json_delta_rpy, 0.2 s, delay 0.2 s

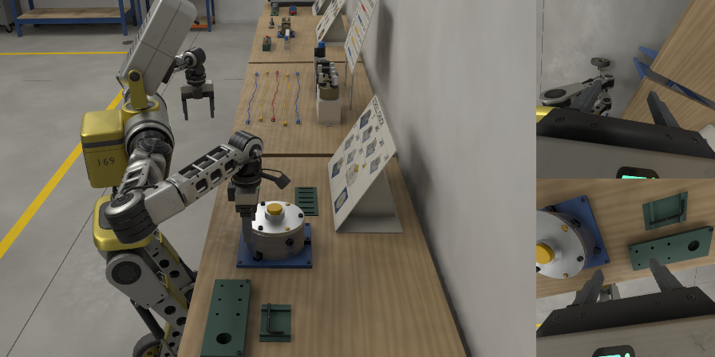R 253 -399 180, 0 0 -100, -29 -96 0, 80. L 234 358 165, 0 0 -100, 100 -7 0, 80. Base. Camera 51 -1472 912, 20 85 -48, 97 -24 -2

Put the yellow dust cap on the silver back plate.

{"done": true}
